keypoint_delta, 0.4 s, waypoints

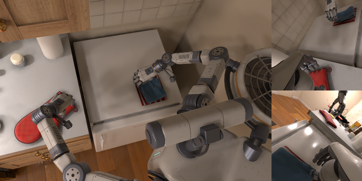R 194 1198 518, -15 99 -7, -90 -17 -41, 18, tips 15 30 124, 21 63 126, 4 64 125, -13 64 121, -28 66 109. L -178 1096 324, 0 100 -1, -44 -1 -90, 48, tips 15 -16 124, 21 -78 125, 4 -79 126, -13 -79 121, -28 -81 109. Camera 1252, 13 92 37, 99 -14 0

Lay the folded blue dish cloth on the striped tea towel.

R501500497505501504497499500t500500500m500500501l500500500 L500500500t500500500l500500500
